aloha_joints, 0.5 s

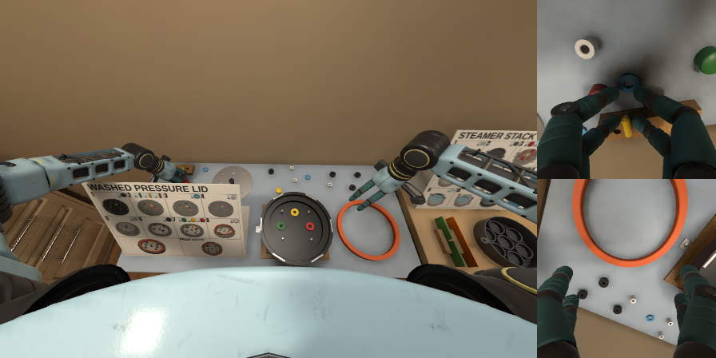R joints 32 82 -51 123 74 -78 -79, 363 -336 155, 0 0 -100, -48 88 0, 112, tips 19 -66 131, 19 66 131, -19 66 131, -19 -66 131. L joints 77 61 -117 82 85 -37 -79, 497 381 29, 23 -6 -97, 25 97 0, 15, tips 19 15 131, 19 -16 131, -19 -15 131, -19 15 131. Torso joints 857. Base. Head 0 60. Camera 119 0 680, 49 0 -87, 0 -100 0
[1.340, 1.061, -2.049, 1.433, 1.478, -0.643, -1.372, 0.13, 0.019, 0.015, 0.131, 0.019, -0.016, 0.131, -0.019, -0.015, 0.131, -0.019, 0.015, 0.131, 0.561, 1.436, -0.891, 2.150, 1.289, -1.364, -1.371, 1.00, 0.019, -0.066, 0.131, 0.019, 0.066, 0.131, -0.019, 0.066, 0.131, -0.019, -0.066, 0.131, 0.857, 0.000, 0.000, 0.000, -0.001, 1.052]

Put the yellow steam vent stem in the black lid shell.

[1.338, 1.056, -2.055, 1.451, 1.418, -0.645, -1.227, 0.13, 0.019, 0.016, 0.132, 0.019, -0.015, 0.132, -0.019, -0.015, 0.132, -0.019, 0.016, 0.132, 0.561, 1.437, -0.891, 2.150, 1.289, -1.364, -1.371, 1.00, 0.019, -0.066, 0.131, 0.019, 0.066, 0.131, -0.019, 0.066, 0.131, -0.019, -0.066, 0.131, 0.857, 0.000, 0.000, 0.000, 0.000, 1.052]
